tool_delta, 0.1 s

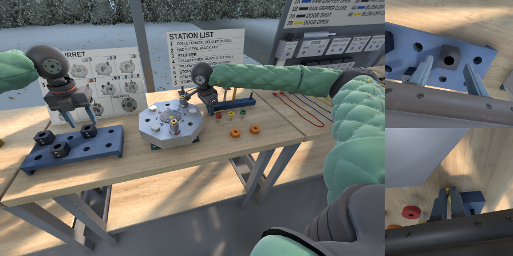R 91 443 628, 26 96 12, -42 0 91, 9. L -387 355 439, 0 100 0, 96 0 26, 58. Base. Camera 457, 0 66 76, 100 0 0

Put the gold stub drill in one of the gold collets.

R496498486500504501491 L500500500 B500500500
